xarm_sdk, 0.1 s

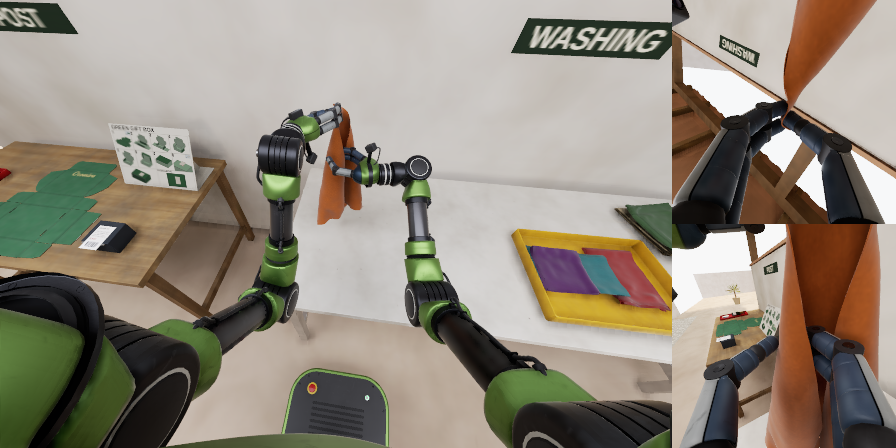R 678 98 442, 45 90 0, 90 -45 0, 12, tips 0 -15 145, 12 14 146, -12 15 146. L 692 96 570, 82 -57 0, 55 79 -26, 0, tips 0 7 146, 12 -4 148, -12 -4 148. Base. Head 8 52. Camera 110 11 861, 61 9 -79, 14 -99 0
right.set_servo_cartesian([677.7, 98.1, 442.1, 10.2, -89.9, -126.6])
right.set_gripper_position(80)
right.move_thumb(0.0, -14.6, 144.6)
right.move_index(11.5, 14.2, 145.9)
right.move_middle(-11.5, 14.7, 145.7)
left.set_servo_cartesian([692.0, 95.7, 570.5, -89.2, 74.9, -124.1])
left.set_gripper_position(0)
left.move_thumb(0.0, 6.5, 146.3)
left.move_index(11.5, -4.0, 147.7)
left.move_middle(-11.5, -4.2, 148.1)
base.move(0.0, 0.0, 0.0)
head.move(8.0, 52.0)

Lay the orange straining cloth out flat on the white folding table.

right.set_servo_cartesian([677.0, 99.0, 428.2, -90.8, -89.9, -25.5])
right.set_gripper_position(1)
right.move_thumb(0.0, -3.4, 139.9)
right.move_index(11.5, 5.7, 143.2)
right.move_middle(-11.5, 6.2, 143.0)
left.set_servo_cartesian([692.0, 95.5, 570.6, -89.1, 74.9, -124.0])
left.move_thumb(0.0, -2.6, 142.3)
left.move_index(11.5, 4.3, 143.9)
left.move_middle(-11.5, 4.3, 144.1)
base.move(-0.1, 0.2, 0.0)
